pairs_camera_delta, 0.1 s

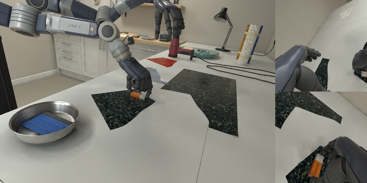R 4 4 630, -4 88 47, 88 25 -40, 38, tips 15 10 125, 15 83 126, 6 44 72, -10 40 64, -21 39 58. L 97 -213 614, -1 98 18, -32 -17 93, 96, tips 15 12 123, 21 -106 124, 4 -106 125, -13 -107 122, -28 -104 102. Camera 282, 9 -91 -41

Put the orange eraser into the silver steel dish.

R: position x=+0 y=-1 z=-1 grip=-15 thumb thumb_x=+0 thumb_y=+11 thumb_z=-1 index index_x=+0 index_y=-11 index_z=-1 middle middle_x=+0 middle_y=+0 middle_z=-3 ring ring_x=+0 ring_y=+0 ring_z=-3 little little_x=+1 little_y=+0 little_z=-2 | L: position x=+0 y=+0 z=+0
